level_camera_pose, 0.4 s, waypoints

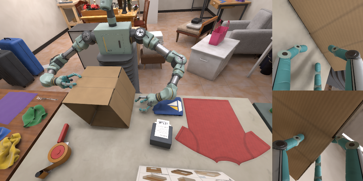R -434 526 621, 99 4 -14, 4 -100 1, 74, tips 0 -49 147, 36 24 146, -36 22 146. L -22 721 571, -84 53 11, -53 -85 7, 64, tips 0 40 147, 34 -20 147, -34 -19 147. Base. Camera 1561, -5 71 70, 100 7 0
R392631405599504486504400501074t500500500i500500500m500500500 L494680393416553511447415507064t500500500i500500500m500500500 B500500500

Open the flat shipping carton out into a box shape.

R392634405599507486507400500078t500504499i514471496m483474496 L495680393416553511447415507064i500501499
